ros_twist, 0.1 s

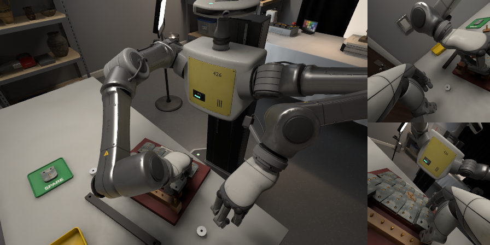R 512 149 66, -10 -1 -100, -99 -11 10, 60, tips 12 13 134, 26 89 136, 7 89 136, -11 43 70. L 527 330 127, 0 0 -100, -97 23 0, 35, tips 14 -25 134, 25 -76 135, 7 -77 135, -11 -43 71. Base. Camera 771 408 589, -58 -50 -64, -63 78 -4

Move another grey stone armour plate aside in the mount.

right_twist: {linear: {x: 0.005, y: -0.008, z: 0.011}, angular: {x: 0.00, y: 0.00, z: 0.00}}
right_gripper: {position: 0.061}
right_thumb: {thumb_x: 0.000, thumb_y: 0.000, thumb_z: 0.000}
right_index: {index_x: 0.000, index_y: 0.000, index_z: 0.000}
right_middle: {middle_x: 0.000, middle_y: 0.000, middle_z: 0.000}
right_ring: {ring_x: 0.000, ring_y: 0.000, ring_z: 0.000}
left_twist: {linear: {x: 0.000, y: 0.000, z: 0.000}, angular: {x: 0.00, y: 0.00, z: 0.00}}
left_gripper: {position: 0.036}
left_thumb: {thumb_x: 0.000, thumb_y: 0.000, thumb_z: 0.000}
left_index: {index_x: 0.000, index_y: 0.000, index_z: 0.000}
left_middle: {middle_x: 0.000, middle_y: 0.000, middle_z: 0.000}
left_ring: {ring_x: 0.000, ring_y: 0.000, ring_z: 0.000}
cmd_vel: {linear: {x: 0.000, y: 0.000}, angular: {z: 0.00}}
